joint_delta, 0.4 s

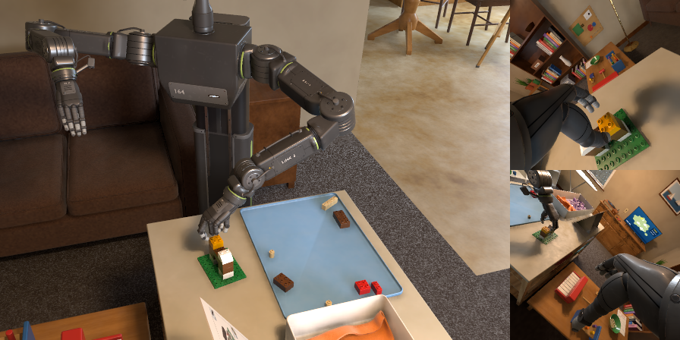R joints 115 75 -98 126 -84 64 -165, 441 -226 358, 0 0 -100, 79 61 0, 81, tips 13 -10 103, 18 89 104, 3 90 105, -11 90 102, -24 88 86. L joints 80 58 -105 107 72 -32 8, 501 179 110, 0 -1 -100, -68 73 0, 44, tips 12 -11 104, 20 -68 105, 5 -68 105, -8 -33 55, -18 -33 50. Torso joints 772. Base. Camera 1500 554 1054, -80 -21 -57, -26 96 1

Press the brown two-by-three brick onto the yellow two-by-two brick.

R500500500500499500501500t500500500i500500500m500500500r500500500 L498551504463581512408499t500500500i500500500m500500500r500500500l500501499 B500500500
